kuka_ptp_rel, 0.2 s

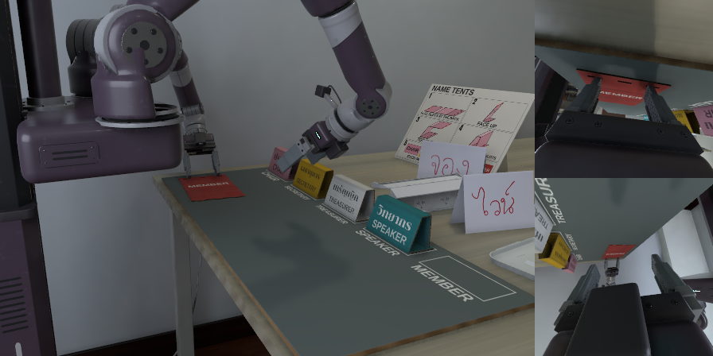R joints 0 41 36 73 -130 -65 -148, 426 -37 158, -30 69 -66, -93 -37 3, 94. L joints 49 73 21 51 -158 -72 19, 362 420 28, -9 -64 -76, 99 -13 0, 76. Torso joints 727. Base. Camera -90 -911 400, 43 86 -27, 89 -45 0

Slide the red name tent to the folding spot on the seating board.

L: PTP_REL {A1 -0.68, A2 -0.67, A3 0.45, A4 0.76, A5 -0.07, A6 0.29, A7 -0.15}
